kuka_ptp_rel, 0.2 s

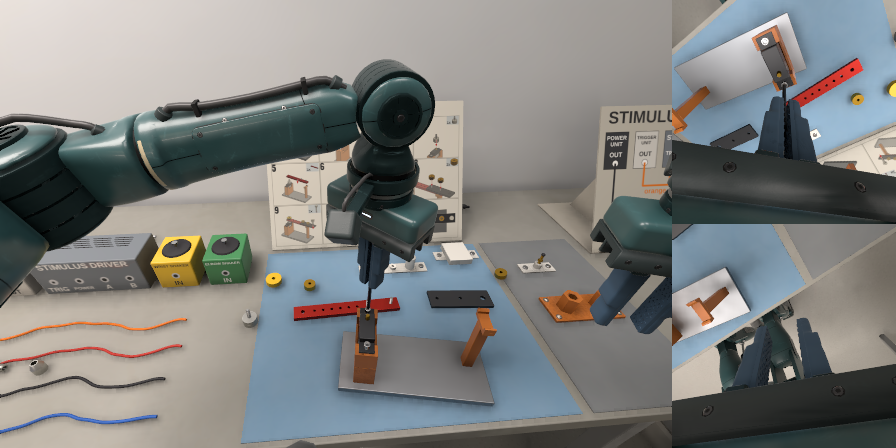R joints 115 84 -88 135 -69 107 75, 278 -318 1040, -1 0 -100, -36 -93 1, 26. L joints 96 1 -81 89 96 -100 -138, 380 -80 1015, 0 0 -100, 73 68 0, 3. Torso joints 359. Base. Head -6 37. Camera 116 -9 1301, 79 -8 -60, -10 -100 0

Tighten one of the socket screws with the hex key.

L: PTP_REL {A1 1.22, A2 0.19, A3 -1.17, A4 -0.08, A5 1.30, A6 1.21, A7 22.81}
L: GRIP(0.0)
